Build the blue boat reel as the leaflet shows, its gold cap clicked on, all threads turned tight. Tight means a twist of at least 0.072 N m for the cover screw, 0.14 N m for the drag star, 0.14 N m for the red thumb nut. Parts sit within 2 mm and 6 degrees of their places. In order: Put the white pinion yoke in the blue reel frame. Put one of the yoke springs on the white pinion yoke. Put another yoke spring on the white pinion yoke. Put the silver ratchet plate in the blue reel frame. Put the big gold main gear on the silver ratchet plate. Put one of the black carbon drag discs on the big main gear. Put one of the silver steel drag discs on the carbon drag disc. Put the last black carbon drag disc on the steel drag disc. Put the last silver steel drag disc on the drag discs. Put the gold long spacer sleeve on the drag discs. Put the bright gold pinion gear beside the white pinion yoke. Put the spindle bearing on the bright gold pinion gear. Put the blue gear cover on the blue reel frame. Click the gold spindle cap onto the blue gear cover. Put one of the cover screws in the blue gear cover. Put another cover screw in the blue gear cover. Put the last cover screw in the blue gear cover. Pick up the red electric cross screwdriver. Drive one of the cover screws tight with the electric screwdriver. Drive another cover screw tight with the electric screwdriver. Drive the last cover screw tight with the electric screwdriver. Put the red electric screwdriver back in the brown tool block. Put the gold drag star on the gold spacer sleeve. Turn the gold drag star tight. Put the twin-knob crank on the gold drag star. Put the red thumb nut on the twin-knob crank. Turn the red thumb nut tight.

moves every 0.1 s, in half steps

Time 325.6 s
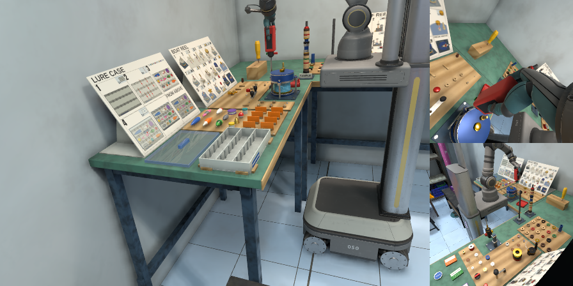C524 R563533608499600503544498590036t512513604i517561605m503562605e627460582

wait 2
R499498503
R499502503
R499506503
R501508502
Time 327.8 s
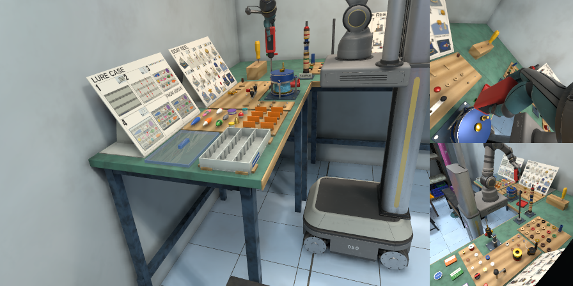C524 R563534608498600503543498590036t509512604i518559605m504562605e627460583

hold
R501506502
Rm500489496
hold
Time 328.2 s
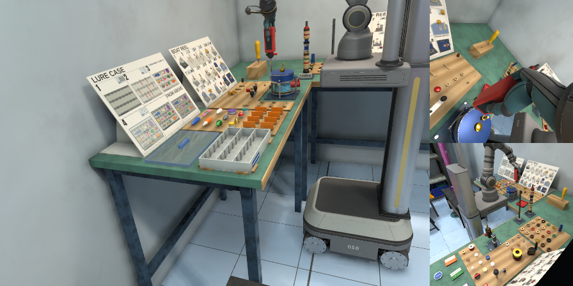C524 R563534608498600503544498590036t513512605i517560605m504561605e627460583

hold
R501506502
hold
Rt501539485i500476491
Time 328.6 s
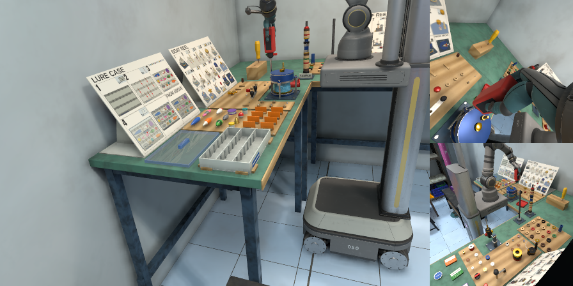C524 R563534608498600503544498590035t516512605i517560605m503560605e627460583

hold
hold
hold
Rt503538487
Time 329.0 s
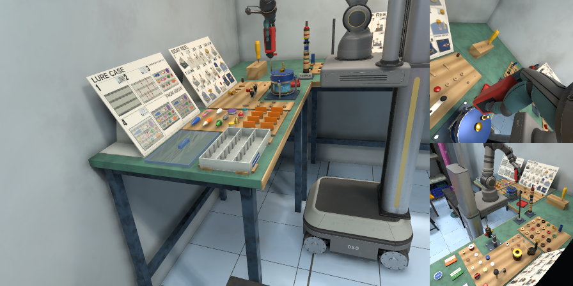C524 R563535608498600503544498590035t517513604i515561605m503560605e627460583

hold
Rt501538487
hold
Rt512539486i501477492m500485495
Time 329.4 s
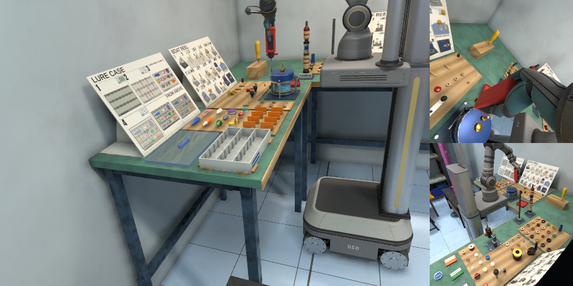C524 R563535608498600503543498590036t507513604i516560605m503562605e627460583

hold
hold
hold
hold
